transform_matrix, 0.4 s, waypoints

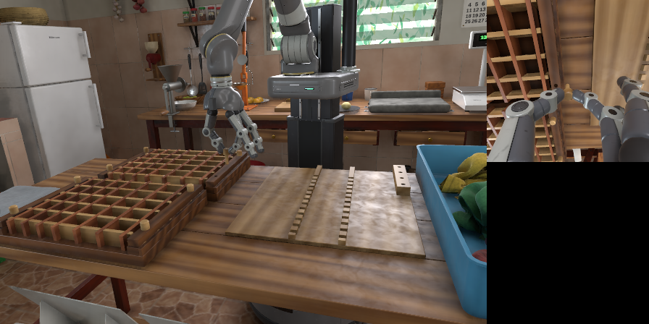R 569 9 150, 0 0 -100, -15 99 0, 12, tips 0 -18 175, 30 95 176, 0 17 177, -30 100 174. Base. Camera 1355 626 418, -78 -55 -30, -56 82 -6
matrix: -0.989 -0.146 -0.001 0.569 -0.146 0.989 -0.003 0.009 0.002 -0.002 -1.000 0.150; gripper: 0.012; thumb: 0.000 -0.018 0.175; index: 0.030 0.095 0.176; middle: 0.000 0.017 0.177; ring: -0.030 0.100 0.174
base: 0.000 0.000 0.000

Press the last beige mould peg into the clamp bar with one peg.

matrix: -0.965 -0.262 0.005 0.594 -0.262 0.965 -0.004 -0.020 -0.003 -0.005 -1.000 0.125; gripper: 0.001; thumb: 0.000 0.002 0.165; index: 0.030 0.094 0.176; middle: 0.000 -0.015 0.160; ring: -0.030 0.100 0.175
